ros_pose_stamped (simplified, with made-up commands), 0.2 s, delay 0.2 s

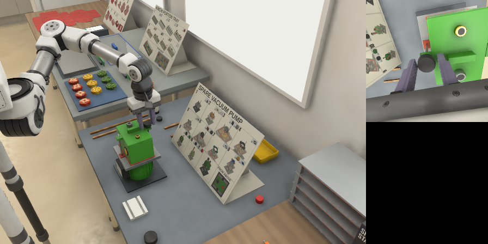R 632 -15 229, 1 0 -100, -100 -6 -1, 38. Base. Camera 312 -935 953, 36 71 -60, 88 -48 -3
pose: {position: {x: 0.6319, y: -0.0150, z: 0.2292}, orientation: {x: -0.728, y: 0.685, z: -0.003, w: 0.002}}
gripper: {position: 0.0377}
base: {forward: 0.0000, left: 0.0000, turn_left: 0.000}

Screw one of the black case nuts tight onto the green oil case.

pose: {position: {x: 0.6320, y: -0.0150, z: 0.2293}, orientation: {x: -0.728, y: 0.686, z: -0.003, w: 0.002}}
gripper: {position: 0.0000}
base: {forward: 0.0000, left: 0.0001, turn_left: 0.000}
